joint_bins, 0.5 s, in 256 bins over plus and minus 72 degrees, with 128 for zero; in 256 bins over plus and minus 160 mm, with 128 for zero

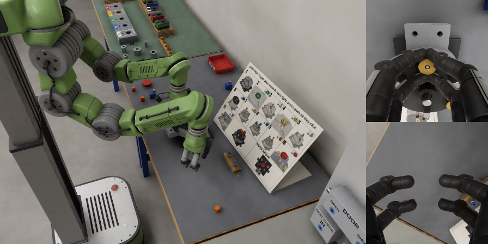R joints 30 -12 58 72 108 162 37, 425 -399 123, 0 0 -100, 76 65 0, 29, tips 18 -23 130, 18 23 131, -18 23 131, -18 -23 130. L joints -43 25 17 70 120 147 72, 450 -151 100, 0 0 -100, 3 100 0, 0, tips 19 4 146, 18 -7 147, -18 -3 145, -18 4 146. Torso joints 797. Base. Camera 135 -1057 1012, 25 67 -70, 94 -35 -1

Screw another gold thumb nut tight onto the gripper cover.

128 128 128 128 128 128 128 59 128 128 128 128 128 128 128 128 128 128 128 128 128 122 142 117 133 121 32 0 127 127 128 128 129 128 128 128 128 128 127 127 128 128 128 128
